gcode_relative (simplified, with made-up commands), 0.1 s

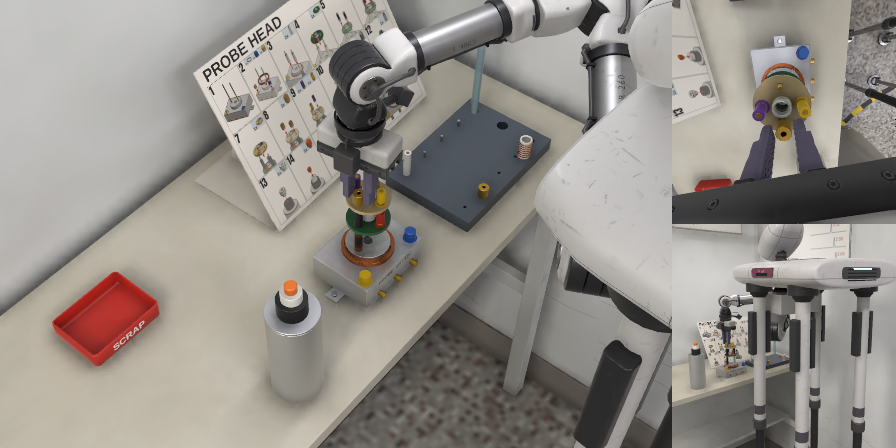R 598 65 190, 0 0 -100, -97 -25 0, 23. Base. Camera -97 766 1258, 48 -45 -76, -70 -72 -1

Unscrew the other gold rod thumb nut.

G91 G1 X-0.3 Y0.2 Z-0.4 A0.1 B0.0 C-3.1 S11.7
